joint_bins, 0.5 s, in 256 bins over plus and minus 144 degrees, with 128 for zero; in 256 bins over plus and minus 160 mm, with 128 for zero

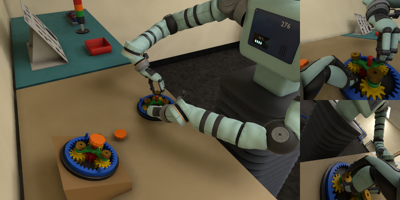R joints 36 58 -41 92 141 -100 -57, 380 -236 53, -7 12 -99, -42 90 13, 19, tips 12 24 104, 18 55 105, 4 55 105. L joints 49 13 -61 73 77 -38 41, 424 -159 14, -38 -58 -73, -83 56 -2, 0, tips 17 -34 104, 15 -41 103, 5 -37 54. Torso joints 331. Base. Camera 765 489 620, -35 -72 -60, -90 44 0

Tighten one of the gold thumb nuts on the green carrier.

108 136 138 150 86 168 169 0 128 131 127 127 126 127 128 127 128 128 128 128 128 128 128 128 0 128 131 129 128 126 129 127 128 132 128 128 128 128
